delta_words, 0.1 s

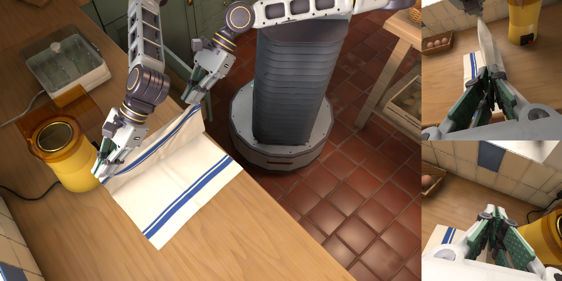R -295 690 355, -54 64 -54, -71 0 71, 3. L -92 687 560, -55 62 -55, -70 1 71, 3. Camera 907, -5 85 52, 100 6 0

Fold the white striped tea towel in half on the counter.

R left 17 up 31 away 16 tipaway 0 open 3 L left 19 up 27 away 22 tipnear 2 cw 4 tipleft 3 open 2
